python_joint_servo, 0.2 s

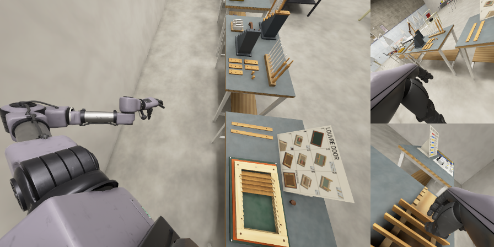R joints -40 47 88 27 -80 153, 64 -634 90, 0 0 -100, -82 -57 0, 14, tips 15 32 124, 22 61 125, 5 61 126, -11 40 66, -27 38 59. L joints -44 71 121 14 -35 59, 361 437 259, 0 0 -100, -100 0 0, 96, tips 15 12 123, 26 -105 124, 5 -106 125, -16 -106 122, -40 -102 103. Torso joints 743. Base. Camera 204 39 954, 30 27 -92, 67 -74 0
right.servo_j([-0.705, 0.815, 1.540, 0.463, -1.398, 2.668])
right.gripper.move(0.014)
right.move_thumb(0.015, 0.032, 0.124)
right.move_index(0.022, 0.061, 0.125)
right.move_middle(0.005, 0.061, 0.126)
right.move_ring(-0.011, 0.040, 0.066)
right.move_little(-0.027, 0.038, 0.059)
left.servo_j([-0.773, 1.239, 2.120, 0.252, -0.613, 1.028])
left.gripper.move(0.096)
left.move_thumb(0.015, 0.012, 0.123)
left.move_index(0.026, -0.105, 0.124)
left.move_middle(0.005, -0.106, 0.125)
left.move_ring(-0.016, -0.106, 0.122)
left.move_little(-0.040, -0.102, 0.103)
torso.move(0.743)
base.move(0.000, 0.000, 0.000)

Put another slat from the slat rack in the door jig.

right.servo_j([-0.650, 0.730, 1.394, 0.355, -1.366, 2.607])
right.move_index(0.021, 0.061, 0.125)
right.move_ring(-0.011, 0.041, 0.066)
right.move_little(-0.027, 0.037, 0.059)
left.servo_j([-0.772, 1.238, 2.121, 0.252, -0.616, 1.027])
